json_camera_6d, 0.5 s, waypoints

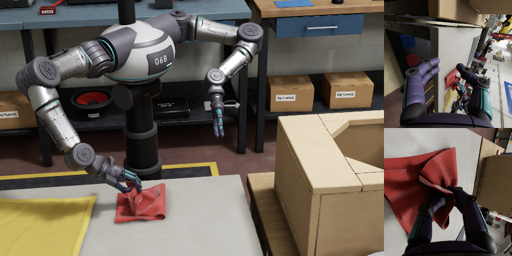R -141 155 1431, 79 48 38, 60 -74 -30, 0, tips 0 -3 97, 8 3 98, -8 1 97. L 81 9 1599, 9 88 -48, 3 -48 -88, 23, tips 0 18 96, 8 -17 96, -8 -17 97. Camera 1760, -2 -88 -47
{"right": {"position": [-0.141, 0.155, 1.431], "rotation": [-0.132, -0.466, 0.875, 0.597, -0.742, -0.305], "gripper": 0.000, "thumb": [0.000, -0.003, 0.097], "index": [0.008, 0.003, 0.098], "middle": [-0.008, 0.001, 0.097]}, "left": {"position": [0.081, 0.009, 1.599], "rotation": [0.996, -0.063, 0.064, 0.026, -0.479, -0.877], "gripper": 0.023, "thumb": [0.000, 0.018, 0.096], "index": [0.008, -0.017, 0.096], "middle": [-0.008, -0.017, 0.097]}}

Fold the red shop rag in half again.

{"right": {"position": [-0.159, 0.172, 1.438], "rotation": [-0.131, -0.465, 0.876, 0.478, -0.803, -0.355], "gripper": 0.000, "thumb": [0.000, 0.029, 0.063], "index": [0.008, -0.027, 0.075], "middle": [-0.008, -0.026, 0.075]}, "left": {"position": [0.081, 0.009, 1.599], "rotation": [0.996, -0.058, 0.062, 0.026, -0.483, -0.875], "gripper": 0.023, "thumb": [0.000, 0.018, 0.097], "index": [0.008, -0.017, 0.096], "middle": [-0.008, -0.018, 0.097]}}
